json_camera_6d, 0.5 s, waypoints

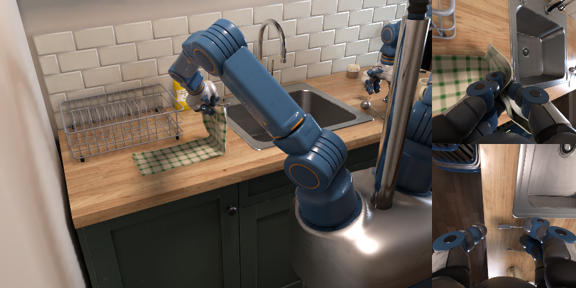R 608 -190 1448, 1 83 55, -39 -50 77, 50, tips 0 -37 116, 15 36 117, -15 36 117. L -24 -127 1341, 32 43 84, 76 -65 3, 0, tips 0 10 116, 16 -6 119, -17 -4 118. Camera 1604, -5 -88 -48
{"right": {"position": [0.608, -0.190, 1.448], "rotation": [-0.919, 0.226, -0.323, -0.394, -0.503, 0.769], "gripper": 0.050, "thumb": [0.000, -0.037, 0.116], "index": [0.015, 0.036, 0.117], "middle": [-0.015, 0.036, 0.117]}, "left": {"position": [-0.024, -0.127, 1.341], "rotation": [-0.560, -0.633, 0.535, 0.763, -0.646, 0.034], "gripper": 0.000, "thumb": [0.000, 0.010, 0.116], "index": [0.016, -0.006, 0.119], "middle": [-0.017, -0.004, 0.118]}}

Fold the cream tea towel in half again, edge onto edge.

{"right": {"position": [0.608, -0.190, 1.448], "rotation": [-0.919, 0.227, -0.323, -0.394, -0.503, 0.769], "gripper": 0.050, "thumb": [0.000, -0.037, 0.116], "index": [0.015, 0.036, 0.117], "middle": [-0.015, 0.035, 0.117]}, "left": {"position": [-0.105, -0.101, 1.316], "rotation": [-0.614, -0.576, 0.539, 0.635, -0.767, -0.096], "gripper": 0.001, "thumb": [0.000, -0.005, 0.105], "index": [0.015, 0.008, 0.110], "middle": [-0.015, 0.007, 0.111]}}
